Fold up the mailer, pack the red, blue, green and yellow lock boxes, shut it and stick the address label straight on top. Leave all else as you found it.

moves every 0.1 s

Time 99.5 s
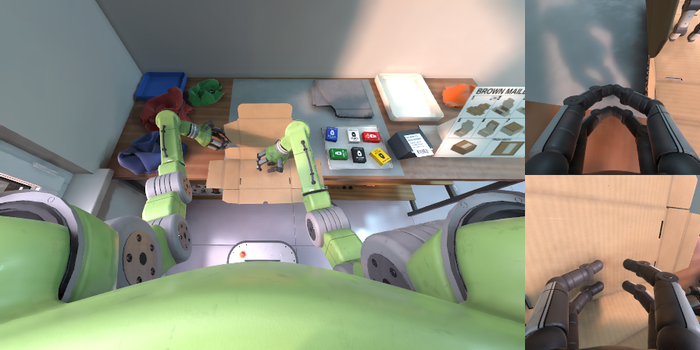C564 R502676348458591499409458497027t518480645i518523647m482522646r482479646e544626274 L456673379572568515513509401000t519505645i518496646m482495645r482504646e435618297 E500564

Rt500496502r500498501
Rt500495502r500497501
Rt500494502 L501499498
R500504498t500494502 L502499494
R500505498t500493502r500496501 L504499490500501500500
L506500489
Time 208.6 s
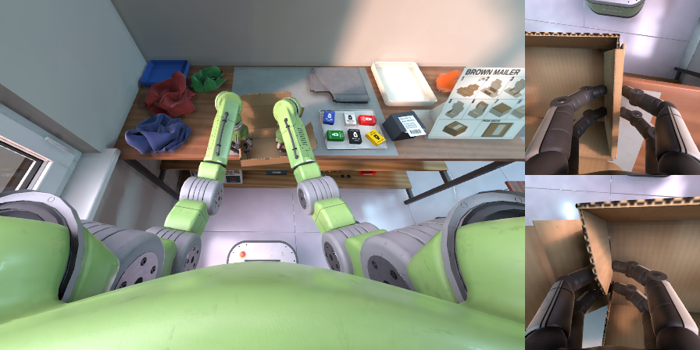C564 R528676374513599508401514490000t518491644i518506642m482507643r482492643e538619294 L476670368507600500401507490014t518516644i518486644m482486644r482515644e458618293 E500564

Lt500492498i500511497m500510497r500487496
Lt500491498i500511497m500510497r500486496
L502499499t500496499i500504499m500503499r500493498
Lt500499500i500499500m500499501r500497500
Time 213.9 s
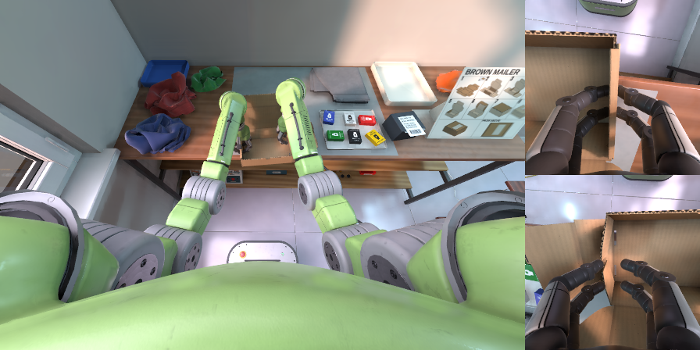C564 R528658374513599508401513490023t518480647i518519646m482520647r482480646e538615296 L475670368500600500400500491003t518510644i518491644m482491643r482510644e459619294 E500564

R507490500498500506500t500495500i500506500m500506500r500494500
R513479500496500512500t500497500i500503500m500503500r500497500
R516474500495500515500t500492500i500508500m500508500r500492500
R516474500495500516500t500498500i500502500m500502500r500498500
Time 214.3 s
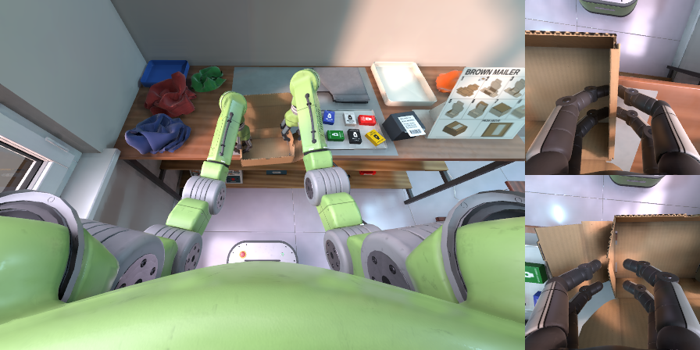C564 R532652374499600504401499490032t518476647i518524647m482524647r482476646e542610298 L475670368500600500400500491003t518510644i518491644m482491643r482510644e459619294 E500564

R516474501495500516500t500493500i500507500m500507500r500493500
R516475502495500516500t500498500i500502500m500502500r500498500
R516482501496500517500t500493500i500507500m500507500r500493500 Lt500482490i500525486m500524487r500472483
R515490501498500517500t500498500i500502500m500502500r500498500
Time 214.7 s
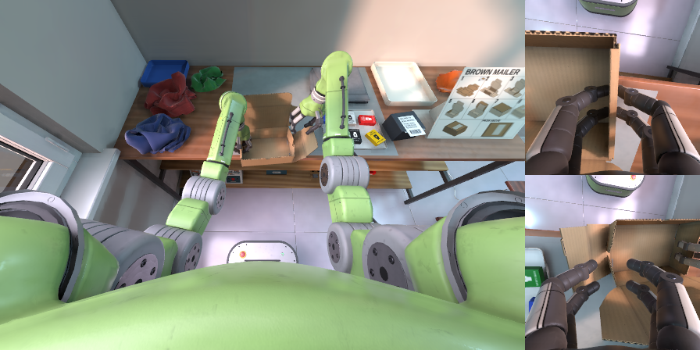C564 R538642374476597498404475491042t518471647i518529647m482529647r482471646e551601302 L475670368500600500400500491003t518510644i518491644m482491643r482510644e459619294 E500564

R515494501498500518500t500493500i500507500m500507500r500493500
R514494501498500518500t500498500i500502500m500502500r500498500
R514495501498500518500t500493500i500507500m500507500r500493500
R514496501498500518500t500499500i500503500m500502500r500498500
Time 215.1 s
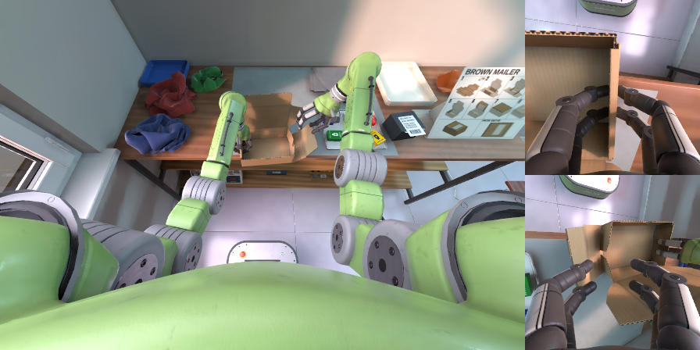C564 R544639375451587495413451492052t518465647i518534647m482534647r482466646e559598304 L475670368500600500400500491003t518510644i518491643m482491643r482510644e459619294 E500564

R514495501498500518500t500493500i500508500m500508500r500492500
R513497501499500517500t500490500i500511500m500511500r500489500
R508510500499500517500t500484500i500516500m500516500r500484500
R503524500499500517500t500483500i500518500m500518500r500482500
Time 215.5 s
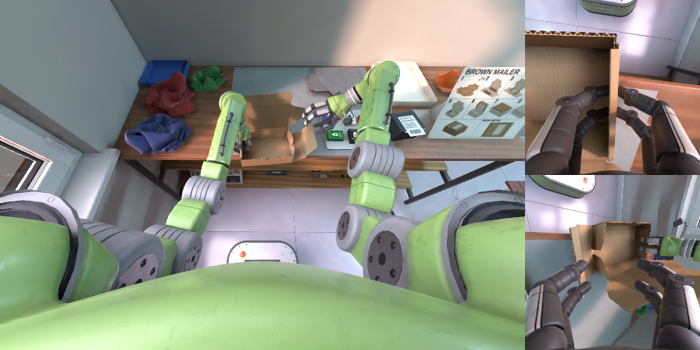C564 R548639375431572493428431493075t518454647i518545647m482545647r482455647e568596307 L475670368500600500400500491003t518510644i518491643m482491643r482510644e459619294 E500564

R500532500498500517500
R499532500499501515500t500493500
R493528499499501512500t500497500r500495500
R487523498499501508500
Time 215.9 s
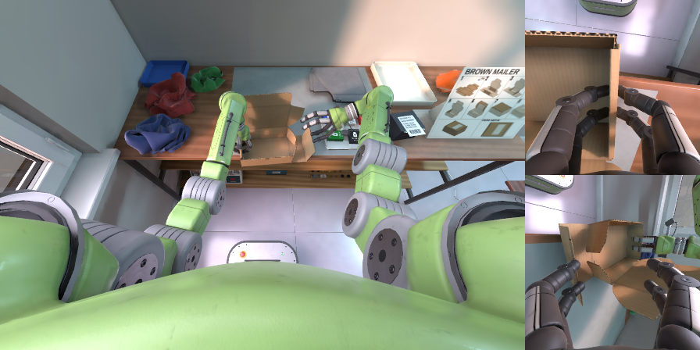C564 R549649376418557492443418494095t519446647i518557647m482557647r482448647e573599311 L474670368500600500400500491003t518510644i518491643m482491643r482510644e459619294 E500564

R479527496499500507500t499492499r500489499
R477530495499500507500t499484499r500480498 L501505500
R482521496499500506500t499495499r500467498
R487505498500500504500t500501500r500484497
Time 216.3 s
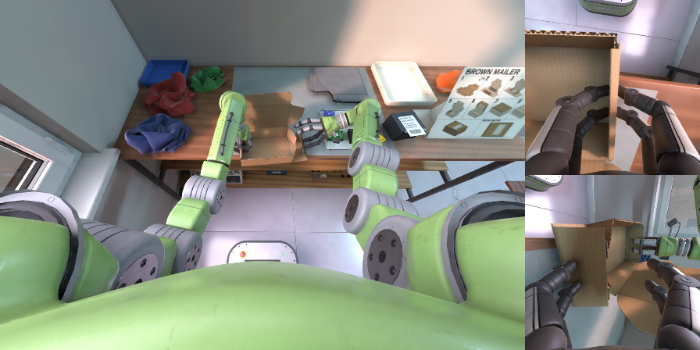C564 R542657375413549491452413495102t518439646i518558647m482557647r482437646e571604311 L475670369500600500400500491003t518510644i518491643m482491643r482510644e459618294 E500564

R487500497500500503500
R487499497500500503500r500499500
R490500497t500503501r500503501
Rr500508503
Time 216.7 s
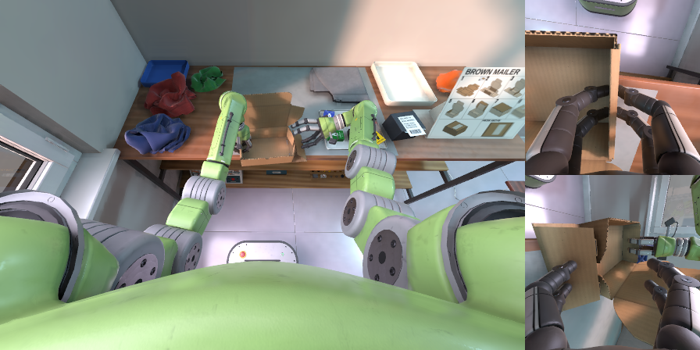C564 R539657375412546492454411495100t518442646i518558647m482557647r482428643e570605310 L475670369500600500400500491003t518510644i518491643m482491643r482510644e459619294 E500564

R496501498r500511503e500502503
Rr500514504
Rt500499500r500514503
R497500498499499501500r500512503
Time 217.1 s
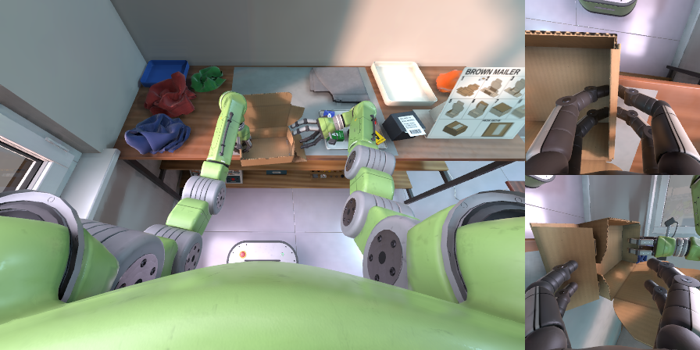C564 R539657375412546492454411495099t518443647i518558647m482557647r482438646e570606310 L475670369500600500400500491003t518510644i518491643m482491643r482510644e459618294 E500564

R496498498499499502500r500509502
R495496498499500503500i500501500m500501500r500505501
R494495498500500503500r500499500
R493494498500500503500r500496499
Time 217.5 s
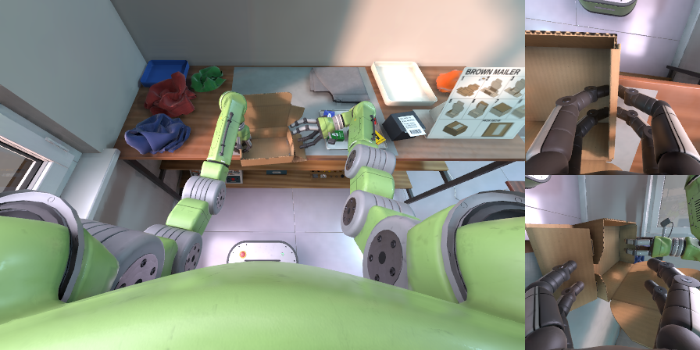C564 R537656374410543491457410496101t518441647i518558647m482558647r482446648e570605310 L475670368500600500400500491003t518510644i518491643m482491643r482510644e459619293 E500564

R493495498499500504500
R494495498499500504500i500501500m500501499r500496499
R494495499500500503500
R494495499500500503500t500499500
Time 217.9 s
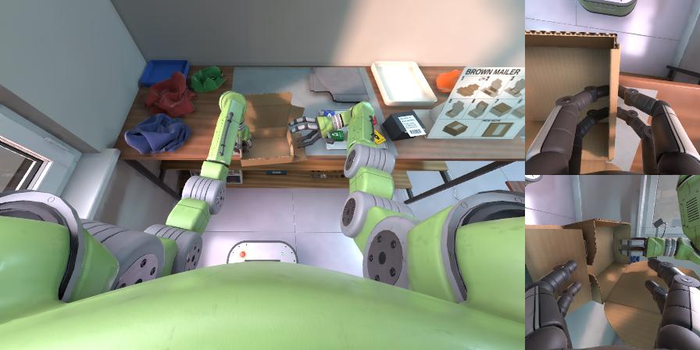C564 R535654374409539491461408496101t518442647i518559647m482558647r482442647e569605310 L475670368500600500400500491003t518510644i518491643m482491643r482510644e459619293 E500564

R495496499500500504500
R495497498500500504500
R495498498500500503500
R495499498500500503500 Lt500481489i500524487m500523488
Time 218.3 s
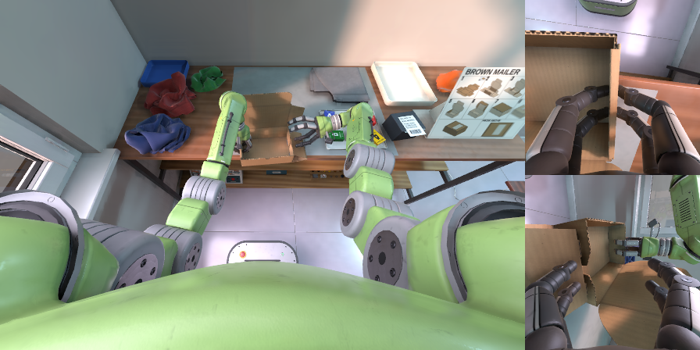C564 R533652374407535491465406496102t518441647i518559647m482559646r482441647e569605311 L475670369500600500400500491003t518510644i518491643m482491643r482510644e459619293 E500564

R495499498499500503500
R495499498499500504500
R495499499500500504500
R495499499500500503500t501498499
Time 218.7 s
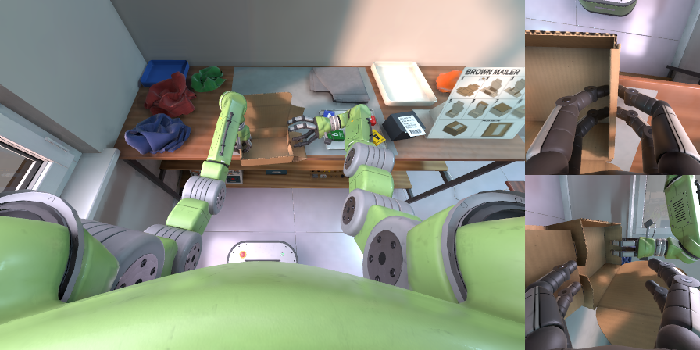C564 R532652374405531490469405497101t518442647i518559647m482559646r482441647e569605311 L475670369500600500400500491003t518510644i518491643m482491643r482510644e459619293 E500564

R496499499500500502500
hold
Rt500498500
hold
R500500499
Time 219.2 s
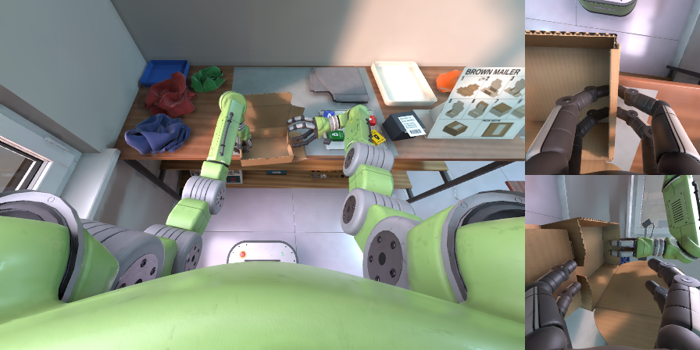C564 R531652374405529490471404497102t519441646i518559647m482559646r482441647e569605312 L475670369500600500400500491003t518510644i518491643m482491643r482510644e459619293 E500564

R504499499500500498500t500499500
R509497500501500495500i500499500m500499500r500501500
R512496500501500493500
R512497500501500492500i500501500
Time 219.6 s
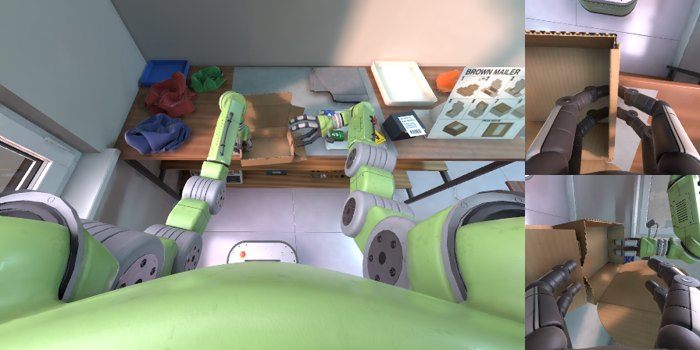C564 R535651374407535490465406497101t519441646i518558647m482558646r482442647e570604311 L475670369500600500400500491003t518510644i518491643m482491643r482510644e459619293 E500564

R512497501501500493500t499500500i500499500
R512497501501500493500
R512498501501500493500i500499500
R511501500500500493500t500501500
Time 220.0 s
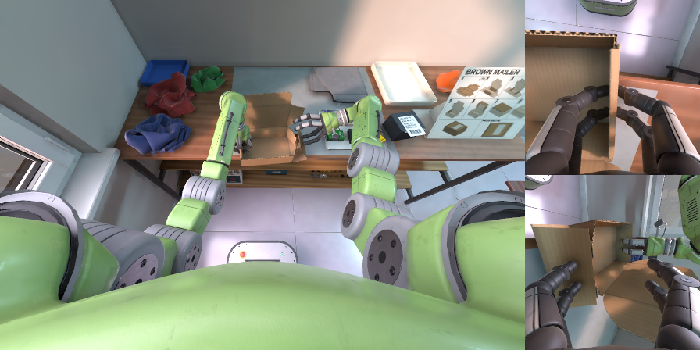C564 R540651375412546491454411495101t518441646i518558647m482558646r482442647e570603310 L475670369500600500400500491003t518510644i518491643m482491643r482510644e459619293 E500564

R511502500500500494500
R510501500501500494500
R511502500501500494500
R510502500501500494500
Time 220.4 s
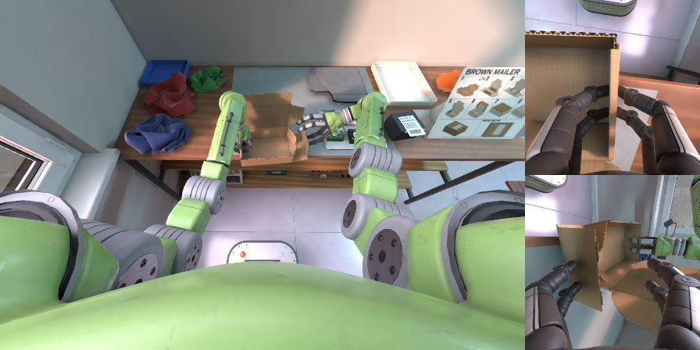C564 R545652375416554492447416495100t518442646i518558647m482558646r482442647e571602310 L475670369500600500400500491003t518510644i518491643m482491643r482510644e459619293 E500564

R506501500500500496500
hold
R500499499
hold
R500501499t500503500i500498500m500496500r500503500
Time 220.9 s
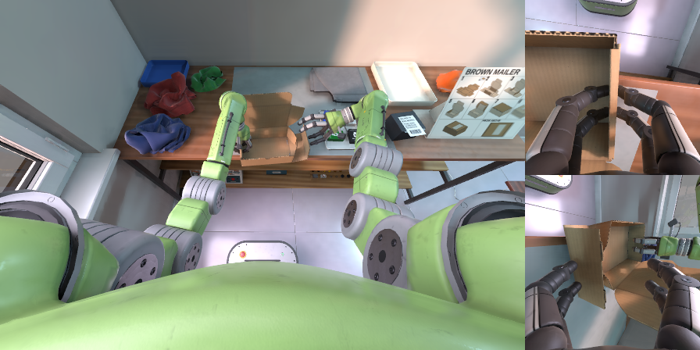C564 R546652375417556492445417495100t518442646i518558647m482558646r482442647e572602310 L475670368500600500400500491003t518510644i518491643m482491643r482510644e459619293 E500564

R500506500501500496500t500505500i500496500m500495500r500504500
R500512500501500493500i500496500m500494500r500505500
R499516500501500491500t500503500i500495500m500494500r500505500
R499517500501500491500t500504500i500493500m500494500r500507500
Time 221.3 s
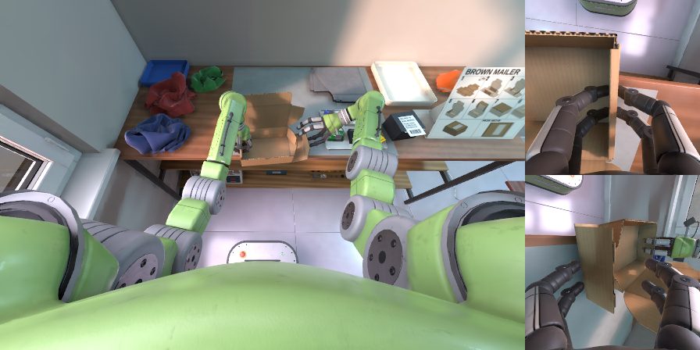C564 R547658375423564492437423494090t518447646i518553647m482551646r482448647e570604309 L475670368500600500400500491003t518510644i518491643m482491643r482510644e459619293 E500564

R500516500501500491500t500509500i500490500m500494500r500505500
R501515500501500492500t500509500i500494500m500494500r500505500
R501513500501500494500t500508500i500495500m500494500r500505500
R500510500t500506500i500495500m500494500r500505500
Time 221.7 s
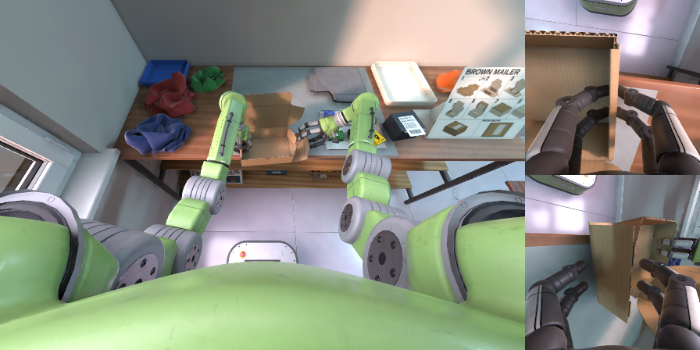C564 R547664376430571493430429493073t518457646i518546647m482545646r482454646e568607308 L475670369500600500400500491003t518510644i518491643m482491643r482510644e459619293 E500564

R500509499t500505500m500494500r500505500
R500508499i500495500m500495500r500505500
R500508499t500504500i500495500m500495500r500505500
R500508500500500499500t500505500i500495500m500495500r500505500
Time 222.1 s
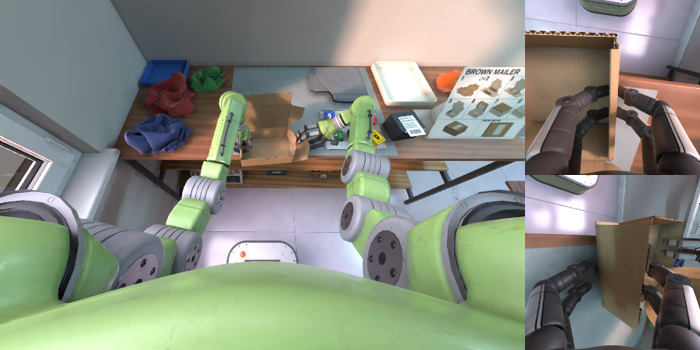C564 R547668376430571493430429493064t518461646i518541647m482540646r482459646e568608308 L475670368500600500400500491003t518510644i518491643m482491643r482510644e459619293 E500564

R499506499500500496500i500495500m500495500r500505500 Li500524488r500471482
R499503499501500494500t500505500i500495500m500495500r500505500
R498502499501501493500i500495500m500495500r500505500
R498503499501501493500t500505500i500495500m500495500r500505500
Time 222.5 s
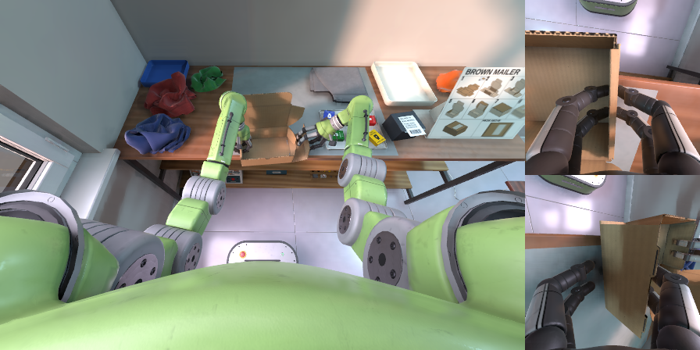C564 R547670376436577494424436493051t518467646i518534647m482533646r482465647e566610307 L475670369500600500400500491003t518510644i518491644m482491643r482510644e459619293 E500564

R497503499501500493500i500495500m500496500r500505500
R498502499501499494500i500496500r500505500
R499501499500500496500t500504499i500494499m500495499r500506499
Rt500509498i500487497m500487497r500513497
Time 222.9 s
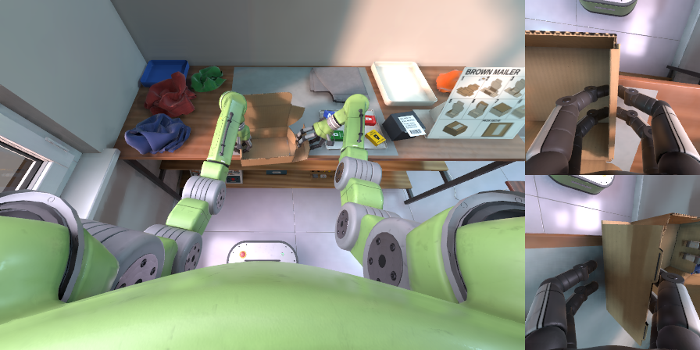C564 R547671376442581494419441492041t518472646i518529646m482529646r482471646e564612305 L475670369500600500400500491003t518510644i518491644m482491643r482510644e459619293 E500564

Rt500500501i500499500m500500501r500501500
Rt500497501i500503501m500503501
hold
hold
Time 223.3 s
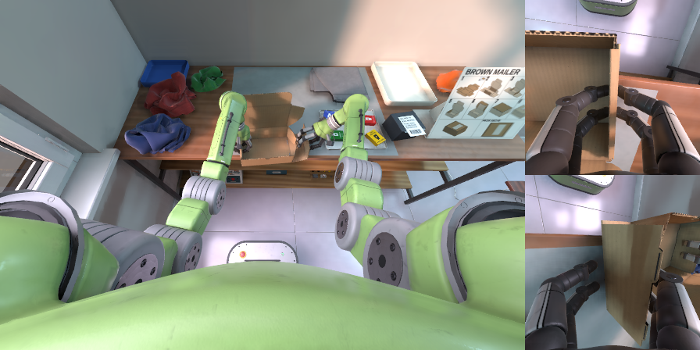C564 R547671376442581494419441492041t518471647i518528647m482528646r482472646e564612305 L475670369500600500400500491003t518510644i518491644m482491643r482510644e459619293 E500564

hold
R497500499
R495500499500500499500i500501500r500499500
R493500498
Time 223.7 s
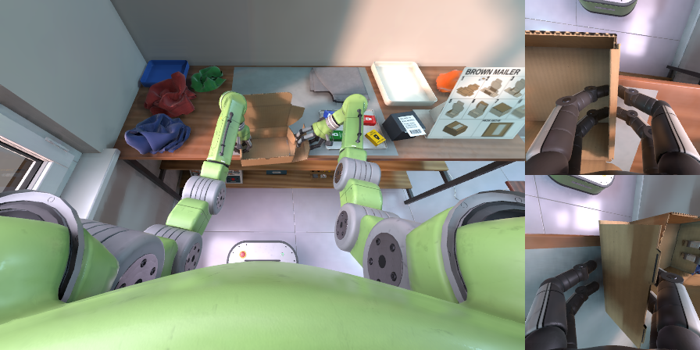C564 R546671376442581494419442492043t518470647i518529647m482529646r482471646e563612305 L475670369500600500400500491003t518510644i518491644m482491643r482510644e459619293 E500564

R493500499
R493499499
R494499499500500499500t500499500i500501500m500501500r500499500
R494499499
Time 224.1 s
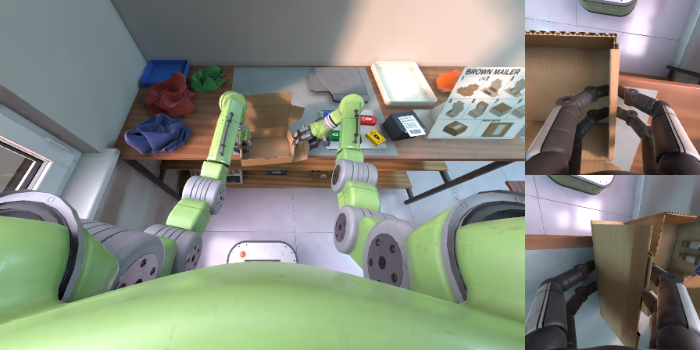C564 R543671375443582494418443492044t518470647i518530647m482529646r482470646e562613304 L475670369500600500400500491003t518510644i518491644m482491643r482510644e459619293 E500564

R494500499
R496500499
hold
hold
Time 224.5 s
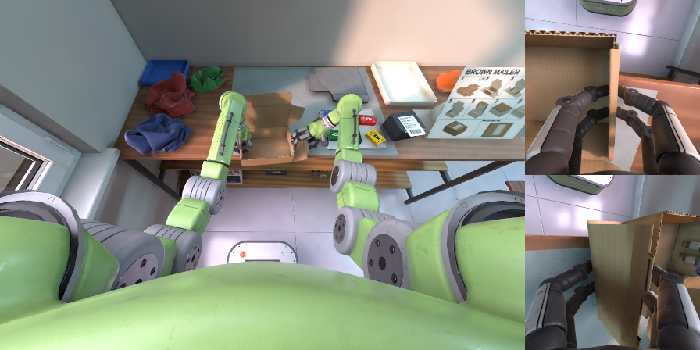C564 R542671375443582494418443492045t518470647i518530647m482530646r482470646e561613304 L475670369500600500400500491003t518510644i518491644m482491643r482510644e459619293 E500564

R498498499501500497500t500501500i500499500m500499500r500501500
R496497499501500495500m500500501
R495496498501500494500t500506499i500491498m500492499r500508499
R495496498500500494500t500511497i500484496m500484496r500516496
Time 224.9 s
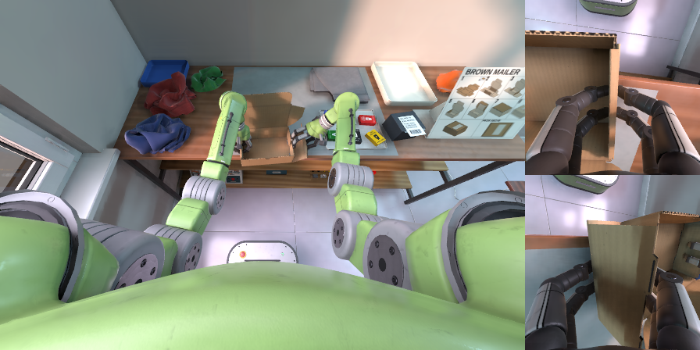C564 R541670375449586495415449492038t518472646i518526646m482526646r482473646e559614302 L475670369500600500400500491003t518510644i518491644m482491643r482510644e459619293 E500564

R495497499500500494500t500515496i500479494m500479494r500521494
R495497500500500495500t500510497i500487496m500487496r500514496
R496496499t500503499i500497499m500497499r500507498
R495496499500499501500t500498501i500509503m500509503r500499500
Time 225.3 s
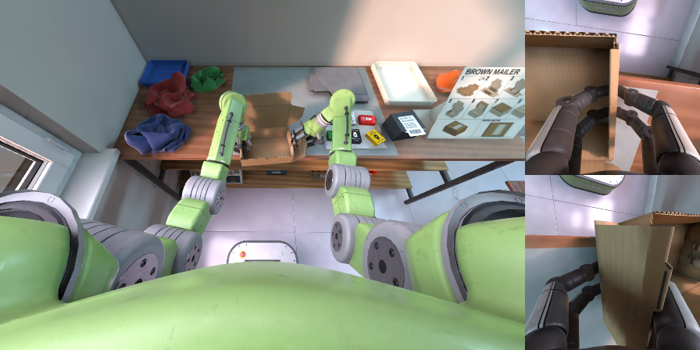C564 R539669375454589495412454492014t518481644i518512642m482512642r482482644e557614301 L475670369500600500400500491003t518510644i518491644m482491643r482510644e459619294 E500564

R496496499t500490503i500518505m500517505r500489503
R496496499500500503500t500493502i500514504m500514504r500492502
R497496499t500493501i500515503m500515503r500489502
R497496499500500503500t500498500i500509501r500494501
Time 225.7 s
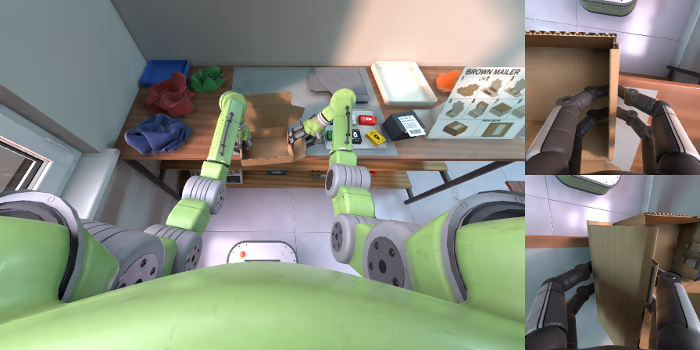C564 R538668375451587495413451491041t518472646i518528647m482528647r482471647e557613301 L475670369500600500400500491003t518510644i518491644m482491643r482510644e459618293 E500564

R497495499499500505500t500493500i500513500m500514500r500492500
R497494499499500507500t500497500i500508500m500509500r500498500
R497494500499500509500t500491500i500512500m500513499r500494500
R498494499499500509500t500494500i500508500m500508499r500497500
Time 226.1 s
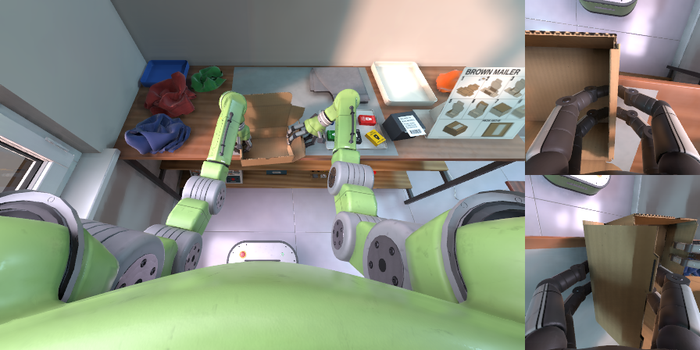C564 R536665375442581494419441492059t518464647i518540647m482541647r482465647e558612302 L475670369500600500400500491003t518510644i518491644m482491643r482510644e459619293 E500564

R498494499499500509500t501489500i500508500m500507500r500492500
R498494499500500509500t500496500i500500499m500499500
R498494499500500509500t500493500i500503500m500502500r500490499
R498493499499500509500t500497500i500501500m500501500
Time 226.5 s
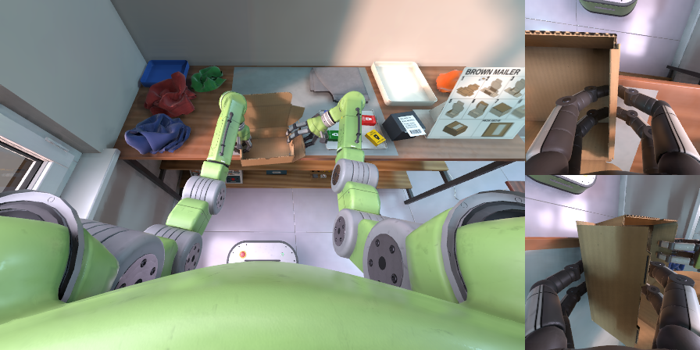C564 R536663374432573493427432493072t518456647i518544647m482544647r482455647e561611303 L475670369500600500400500491003t518510644i518491644m482491643r482510644e459619293 E500564

R498492499499500509500t500491500i500508500m500507500r500488499
R498491499499500510500t500497500i500503500m500503500r500495500
R498491499499500510500t500492500i500507500m500507500r500495500
R498492500499500509500t500489499i500510500m500510500r500494500
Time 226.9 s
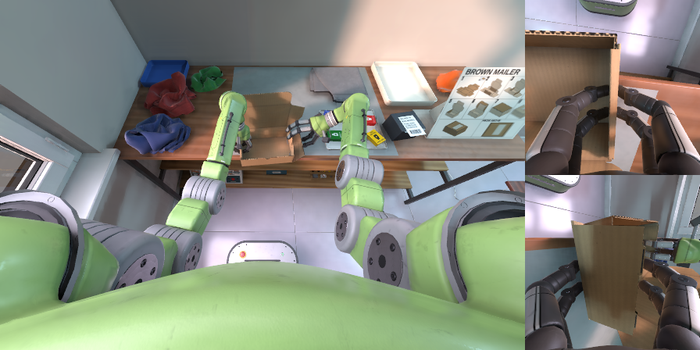C564 R535659374423563492437422494087t518447647i518550647m482550647r482447646e563609305 L475670368500600500400500491003t518510644i518491644m482491643r482510644e459619293 E500564

R498495499t500488499
R499498499500500502500t500493500r500496501
Rt500501501
Rt500504501
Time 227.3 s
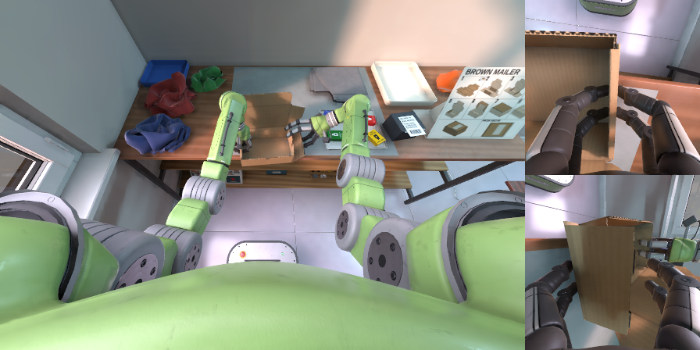C564 R534658374421560492440420494104t518438646i518557647m482557647r482440646e564609306 L475670369500600500400500491003t518510644i518491644m482491643r482510644e459619293 E500564

Rt500504500
R499499499r500502500
R498497499t500502500r500502500
R496496499500500501500i500501500m500501500
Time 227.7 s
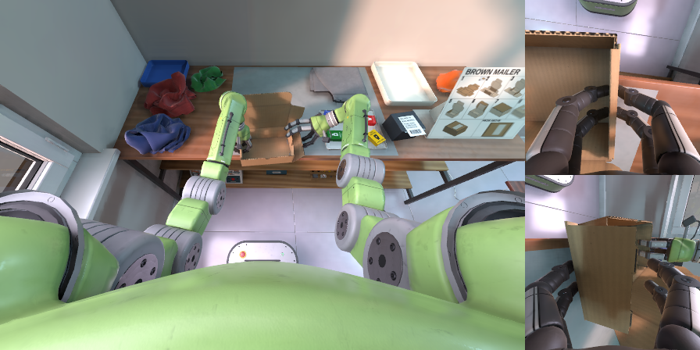C564 R534658374421560492440420494101t518441646i518558647m482558647r482441647e564609306 L475670368500600500400500491003t518510644i518491644m482491643r482510644e459619293 E500564

R495495499500500502500
R496496499500500502500
R496496499500500502500r500502500
R495495499500500502500t500501500i500501500m500501500r500501500
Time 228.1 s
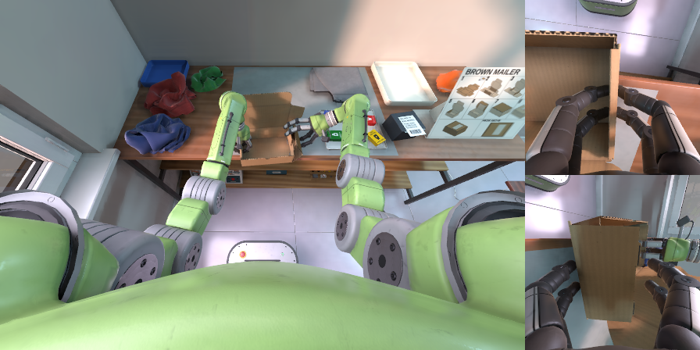C564 R532656374419558492442418494101t518441646i518558647m482558647r482441647e564609305 L475670368500600500400500491003t518510644i518491644m482491643r482510644e459619293 E500564

R495495498500500502500
R495496498500500502500i500499500m500499500r500502500
R495498499t500507501i500491501m500491501r500510501
R494499499500500499500t500508501i500490501m500490501r500511501
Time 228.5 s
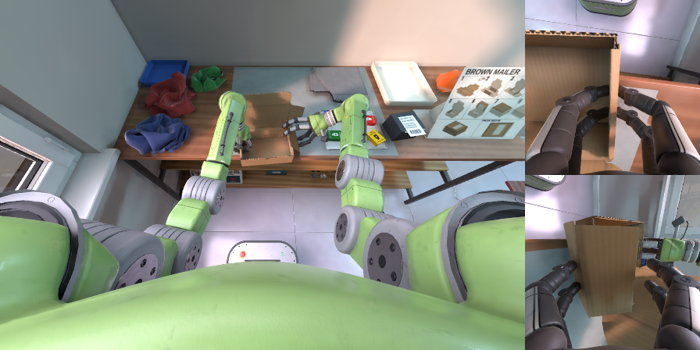C564 R531655374418556492444417494095t518444647i518555647m482555647r482443647e563609305 L475670368500600500400500491003t518510644i518491644m482491643r482510644e459619293 E500564

R494500499500500498500i500491501m500491501
R494500498500500498500t500505500i500494500m500494500r500508501
R495500498500500498500t500505500i500495500m500495500r500507501
R494501499500500498500t500505500i500496500m500496500r500508500
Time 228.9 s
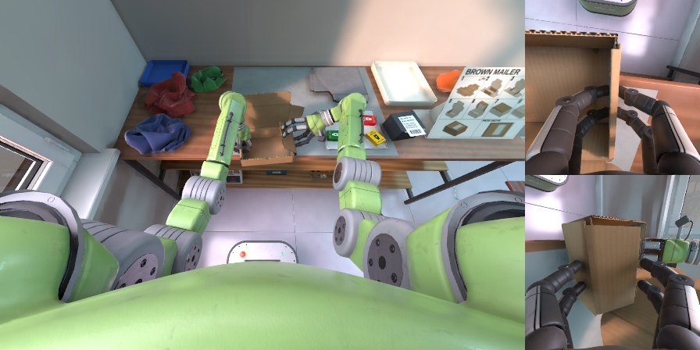C564 R529655373420559492441419494082t518449647i518547648m482547648r482449647e562609304 L475670368500600500400500491003t518510644i518491644m482491643r482510644e459619293 E500564

R494501499500500498500t500506500i500495500m500495500r500509500
R495500499500500498500t500506499i500495499m500495499r500509499
R496500499t500506499i500494499m500494499r500509499 Lm500523489
Rt500505499
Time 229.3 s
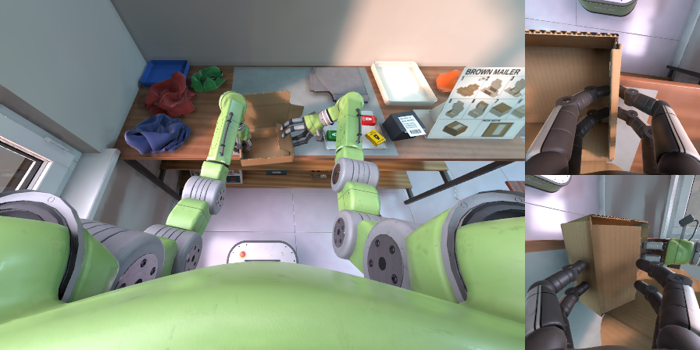C564 R527656374422562492439421495070t518455646i518541647m482541647r482455646e560610303 L475670368500600500400500491003t518510644i518491644m482491643r482510644e459619293 E500564

Rt500503500i500499500m500499500r500505500
Ri500501500m500501500r500503500
R498500499501500500500t500501500i500502500r500502500
R498501499501500499500t500501500i500501500m500501500r500501500
R499503499500500498500t500499500r500499500
